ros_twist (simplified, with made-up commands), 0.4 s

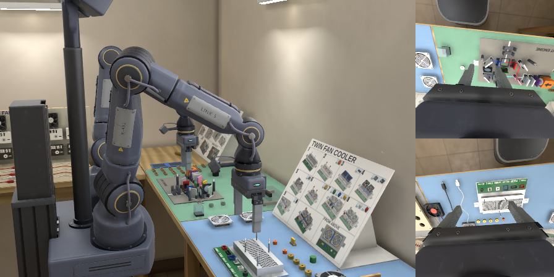R 361 -370 161, 0 0 -100, 0 100 0, 110. L 362 226 143, 0 0 -100, -1 100 0, 48. Base. Camera -64 -1377 605, 30 93 -21, 95 -31 0

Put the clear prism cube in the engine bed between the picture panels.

right_twist: {linear: {x: 0.001, y: -0.002, z: -0.001}, angular: {x: 0.00, y: 0.00, z: 0.00}}
right_gripper: {position: 0.110}
left_twist: {linear: {x: 0.001, y: -0.002, z: 0.000}, angular: {x: 0.00, y: 0.00, z: 0.00}}
left_gripper: {position: 0.048}
cmd_vel: {linear: {x: 0.003, y: -0.259}, angular: {z: -0.006}}
